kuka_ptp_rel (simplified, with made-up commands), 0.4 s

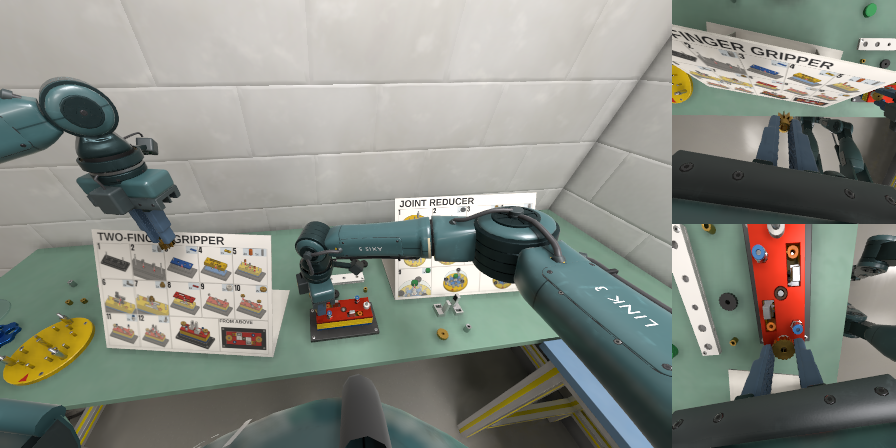R joints 83 0 -104 79 -94 75 -31, 423 75 99, 0 0 -100, -93 -37 0, 26. L joints 120 72 -105 111 103 -100 39, 393 349 329, 0 0 -100, -1 -100 0, 12. Torso joints 454. Base. Head 5 38. Camera 115 8 595, 78 7 -62, 9 -100 0

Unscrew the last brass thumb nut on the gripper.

R: PTP_REL {A1 0.60, A2 -0.13, A3 -0.75, A4 0.20, A5 0.48, A6 -0.62, A7 -50.47}
R: GRIP(0.0)
L: GRIP(0.2)
